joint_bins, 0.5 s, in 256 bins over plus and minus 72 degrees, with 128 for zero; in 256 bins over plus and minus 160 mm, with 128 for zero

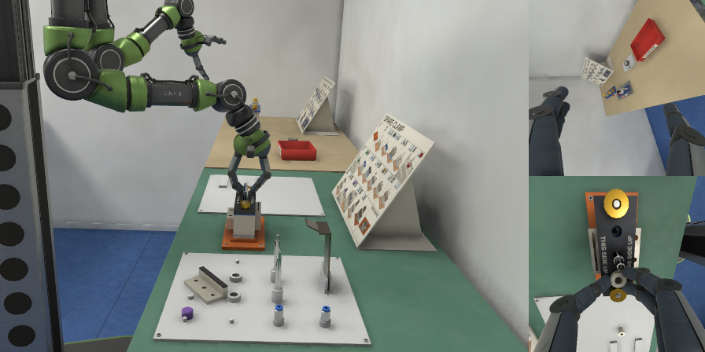R joints -9 -10 98 -13 -54 -155, 441 -175 911, -7 4 -100, -98 19 8, 13, tips 0 -15 145, 12 15 146, -12 14 146. L joints 35 -4 130 0 -106 0, 469 491 1189, 71 50 -50, -41 -28 -87, 126, tips 0 75 145, 12 -74 147, -12 -74 147. Torso joints 825. Base. Camera 160 -1295 1282, 27 92 -28, 96 -27 4

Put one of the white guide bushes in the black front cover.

123 130 126 119 123 133 26 128 124 129 128 134 130 128 130 128 128 128 128 128 128 128 255 128 128 128 128 128 128 128 128 128 128 128 128 128
